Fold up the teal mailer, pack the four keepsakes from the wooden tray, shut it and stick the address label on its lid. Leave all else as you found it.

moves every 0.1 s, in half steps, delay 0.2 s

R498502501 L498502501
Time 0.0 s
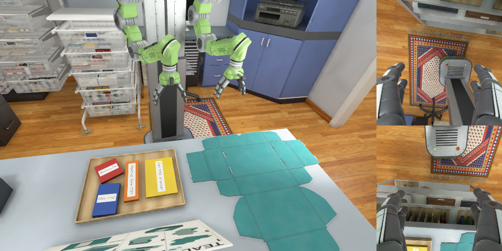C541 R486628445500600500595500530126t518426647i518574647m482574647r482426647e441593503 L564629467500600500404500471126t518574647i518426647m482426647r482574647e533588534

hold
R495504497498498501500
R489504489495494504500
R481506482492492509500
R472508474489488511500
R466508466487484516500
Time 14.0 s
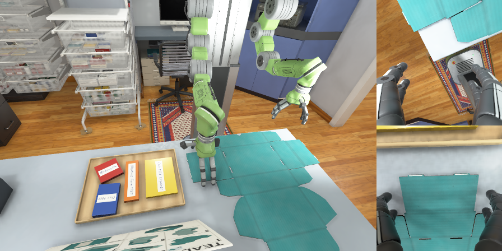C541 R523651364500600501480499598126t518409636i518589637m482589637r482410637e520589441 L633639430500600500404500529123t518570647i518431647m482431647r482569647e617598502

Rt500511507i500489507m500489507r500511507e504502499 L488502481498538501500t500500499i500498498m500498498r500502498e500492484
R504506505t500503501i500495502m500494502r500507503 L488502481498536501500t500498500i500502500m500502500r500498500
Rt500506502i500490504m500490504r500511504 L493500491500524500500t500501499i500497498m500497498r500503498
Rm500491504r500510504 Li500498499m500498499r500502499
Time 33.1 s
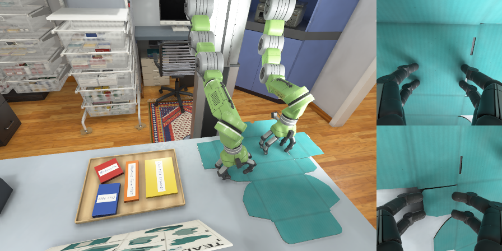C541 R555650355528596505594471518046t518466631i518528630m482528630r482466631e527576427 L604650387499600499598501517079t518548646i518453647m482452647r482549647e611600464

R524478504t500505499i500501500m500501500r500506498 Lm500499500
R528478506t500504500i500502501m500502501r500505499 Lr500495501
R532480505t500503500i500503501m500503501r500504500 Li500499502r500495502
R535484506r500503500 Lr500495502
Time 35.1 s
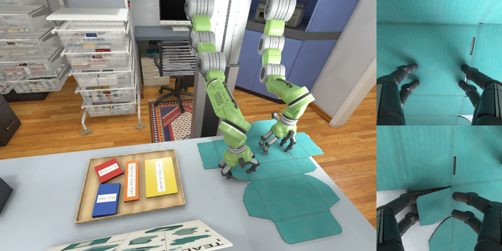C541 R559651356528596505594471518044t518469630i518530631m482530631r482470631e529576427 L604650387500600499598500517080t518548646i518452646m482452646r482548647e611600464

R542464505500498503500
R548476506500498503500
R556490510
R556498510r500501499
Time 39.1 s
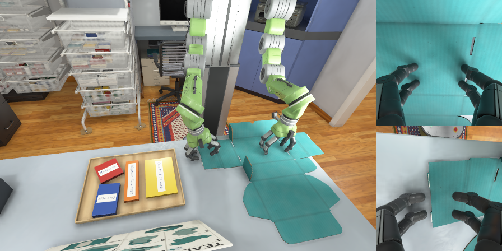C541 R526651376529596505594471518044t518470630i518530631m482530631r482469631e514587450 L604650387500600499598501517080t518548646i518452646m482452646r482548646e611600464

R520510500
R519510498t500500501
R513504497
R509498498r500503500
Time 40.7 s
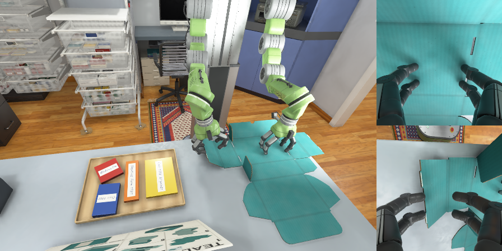C541 R533640377528596504594472518044t518469631i518530631m482530631r482467630e517583451 L604650387499600499598501517079t518548646i518453646m482452646r482549646e611600464

R535490503r500507500
R527492502r500504501 Li500502502r500493501
R503492498r500501502 Li500502502
R477494493t500501499r500497503
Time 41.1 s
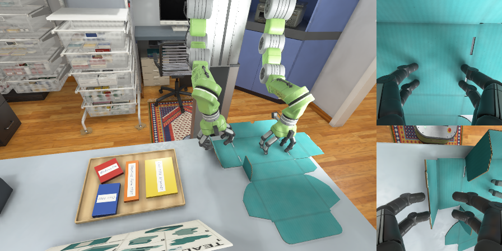C541 R538635378528596504594471518045t518469631i518530631m482530631r482476627e519581452 L604650387500600498598501517080t518548646i518452647m482452646r482548647e611600464

R463518491r500495503
R461542492r500494502
R464554493r500494501 Li500503501
R468554492r500496500
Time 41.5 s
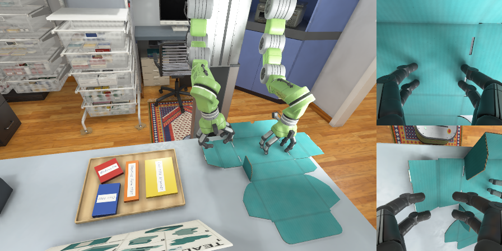C541 R535634377529596505594471518045t518469631i518530631m482530631r482476630e517580451 L605650387499600499598501517081t518548646i518451647m482452646r482547646e611600464

R478552495 Li500503501
R486550496
R493548498 Li500503501
R500546500
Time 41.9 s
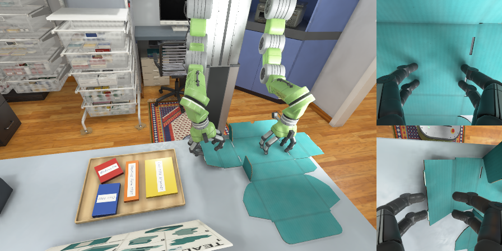C541 R529644376529595506594470518044t518469630i518530631m482530631r482470631e515584449 L604650387499600499598501517080t518548646i518452647m482452646r482548646e611600464

R517530502
R537514504
R552508508 L502536509r500494502
R559506510
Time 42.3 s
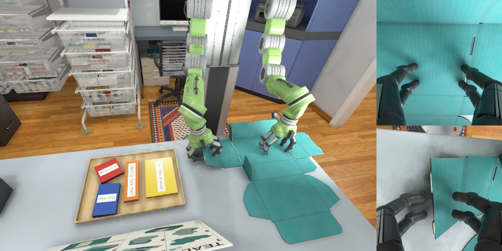C541 R528651376529596506594471518044t518469630i518530631m482530631r482470631e515587449 L604650387499600499598501517080t518548646i518452646m482452646r482548646e611600464

R560496509500500503500 L502538509
R555486508500500503500
R542466505500500503500
R534454504500500503500t500499501i500503501m500503501r500498501
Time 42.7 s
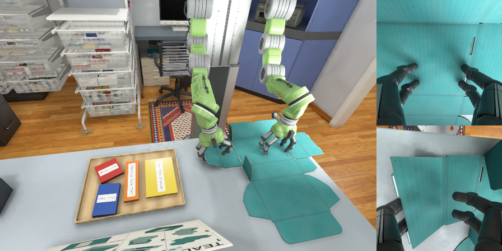C541 R539650378528596505594472518044t518470630i518530631m482530631r482470631e519587452 L604650387500600499598500517081t518548646i518451646m482452646r482548647e611600464

R535446506t500496505i500506505m500506505r500495505
R541448506i500505504m500504504r500496505
R546452507t501493508i500508510m500508510r500491511
R551458506t501498505i500502503m500502503r500498506
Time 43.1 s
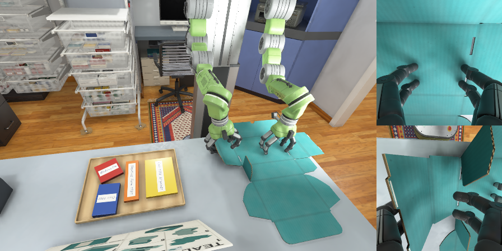C541 R545642379526597504595474518048t518467631i518531631m482532631r482467632e522584453 L604650387500600499598500517080t518548646i518452646m482452646r482548647e611600464

R555464508t501497505i500506508m500506508r500494510 Li500503502
R559470510t500505498i500500501m500500501r500500503
R559480510t500504502i500506507m500506507r500495507
R559490510t499505499i500501502m500501502r500501502 Lr500494501
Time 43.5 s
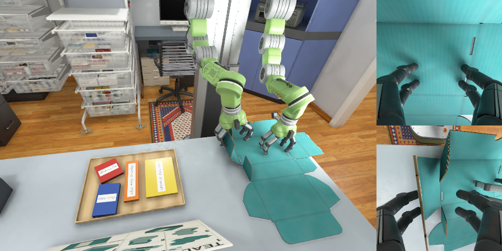C541 R556630381525597504595474518065t519458640i518539640m482539640r482456643e525579454 L604650387500600499598500517080t518548646i518452646m482452646r482548647e611600464

R557496511t500500504i500506504m500506504r500497502 Li500504502r500494501
R546502510t500491505i500509502m500509502r500494499e517502499
R503508498t500490505r500492499e500504497
R460514485t500488503e483506495
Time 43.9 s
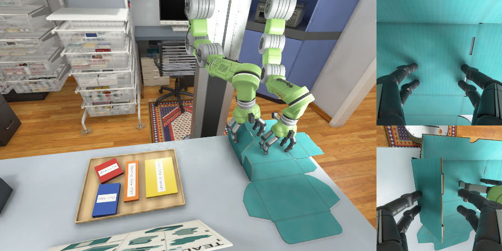C541 R567625384525597504595474519066t518462641i518544645m482544645r482453648e530576454 L604650387500600499598501517081t518548646i518451647m482452646r482548647e611600464

R434520481t500491502r500498499e475506494 Li500505501r500495501
R430524482e473512495 Le501508507
R431520483t499497501r500501500
R436510484t500499500i500502500m500502500r500499500 Li500505501
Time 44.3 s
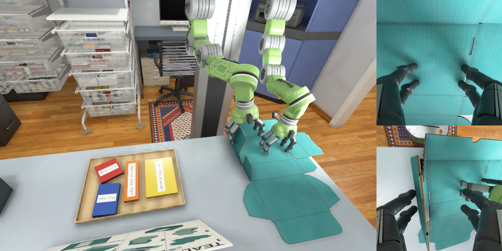C541 R562626382526597505595474518089t519447646i518552647m482552647r482446647e528577453 L605650387499600499598501517081t518548646i518451647m482452646r482547646e611601464

R445490488
R450466488t500499500i500504500m500504500r500497500
R460442491t500498500i500504500m500504500r500496500 Lr500495502
R471434492r500497500
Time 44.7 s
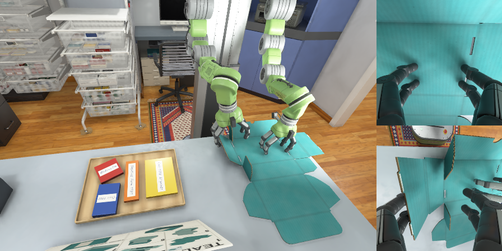C541 R549626380526596505595473518093t518444647i518554647m482554647r482446647e523577452 L604650387499600499598501517080t518548646i518452646m482452646r482548646e611600464

R485458494 Li500505502
hold
R502506499 Li500505502
hold
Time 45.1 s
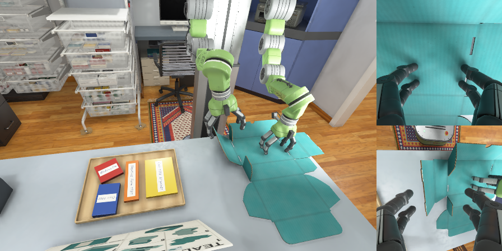C541 R542614378526596504595474518098t518443647i518557647m482557647r482442647e520570451 L604650387500600499598501517080t518548646i518452646m482452646r482548646e611600464

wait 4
R504506499
hold
hold
hold
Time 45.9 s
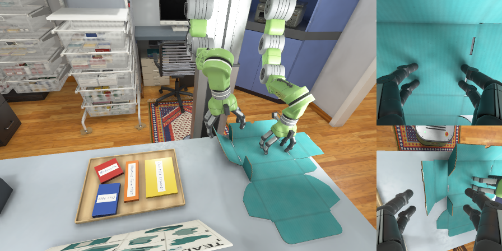C541 R542613378526596504595474518098t518443647i518557647m482557647r482442647e520570451 L604650387499600499598501517080t518548646i518452647m482452646r482548646e611600464

Rt500499500i500501500m500501500
Rt500497500i500504500m500504500r500497500
Rt500491500i500509500m500509500r500491500
Rt500488500i500513500m500513500r500487500
Rt500490500i500513499m500513499r500487499
Rt500492499
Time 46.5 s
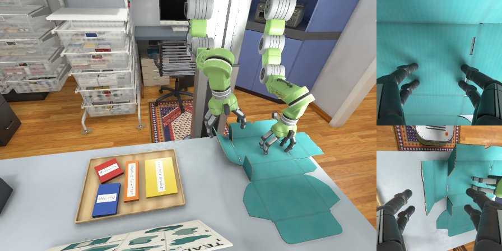C541 R542613379526596504595474518103t518440647i518559647m482559647r482441647e521570451 L604650387499600499598501517080t518548646i518452647m482452646r482548646e611600464

Rr500497500
Rt500498500
hold
R509504498t500502501i500498501m500498501r500502501 L502528509
